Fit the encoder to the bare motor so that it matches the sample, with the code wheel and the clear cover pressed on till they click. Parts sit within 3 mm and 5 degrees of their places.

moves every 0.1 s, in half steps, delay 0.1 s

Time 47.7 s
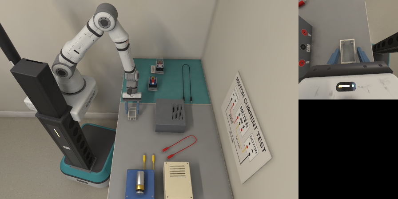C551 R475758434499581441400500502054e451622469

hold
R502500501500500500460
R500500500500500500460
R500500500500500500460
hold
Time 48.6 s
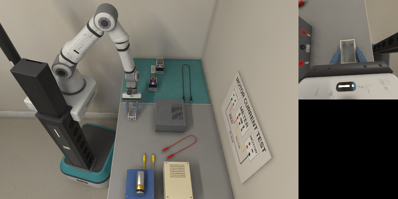C551 R474758434499581441400500502045e451622469

hold
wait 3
R502488501
R504472505
R510448517498498499500
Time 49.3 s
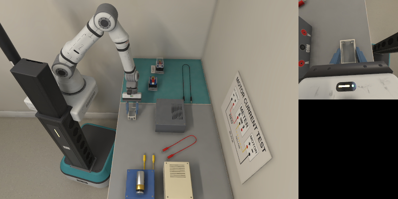C551 R475758434499581441400500502045e451621469

R517430532498496499500
R530420554498494496500
R541420569496494495500
R548430584495494494500
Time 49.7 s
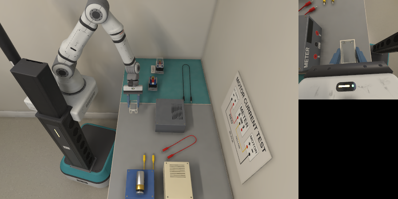C551 R478745440502580440400502499045e441613473

R551440591496494495500
R553450595497496498500
R553456597
R554466600500502500500
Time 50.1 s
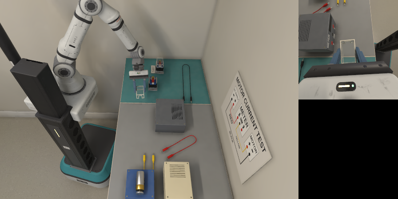C551 R488732458507578438400505495045e434609482

R554476603502504501500
R555488606502506504500
R554502603504506505500
R546522590505506506500
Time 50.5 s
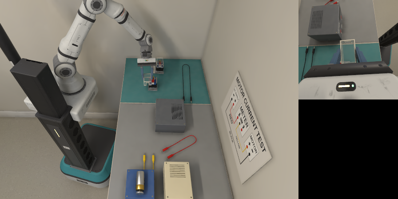C551 R499726479504579438400504498045e438614492

R535538572506504505500
R521540542
R509532519503502500500
R502518501
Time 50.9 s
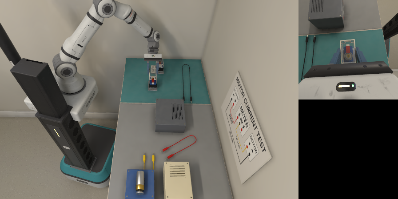C551 R507732494499580441400500501045e446623500

hold
hold
R500500500
hold
R502502494505500503500
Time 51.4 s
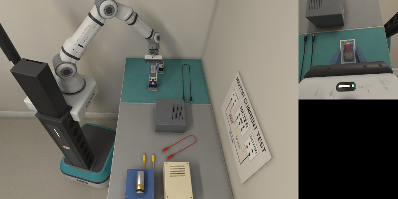C551 R507735494499581441400500502045e447624500

R501506488508500506500
R502508484511500508500
R502510484513500507500
R504514488516500509500
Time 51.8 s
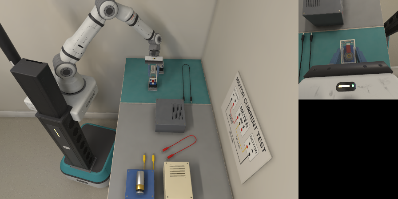C551 R507736492496584445400497502045e448624498

R503518492519500511500
R502520497516500509500
R501520498
R496512499504500498500
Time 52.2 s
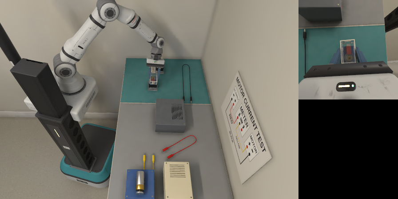C551 R508739491491589455400490501045e450624494

R493506503501502496500
R495500506499502492500
R498500513494500491500
R500500517493500493500
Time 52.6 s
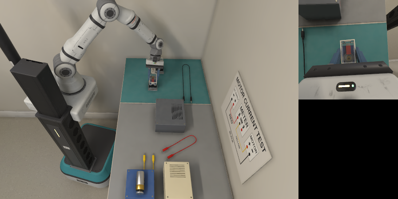C551 R507741491492590456400492502045e449624495

R498502516491500496500
R500504510488500496500
R500506507484500496500
R499508504484500496500
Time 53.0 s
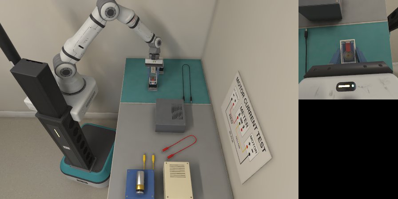C551 R507741493496587451400497502045e449625498

R500506503488500496500
R502504501494500498500
hold
hold
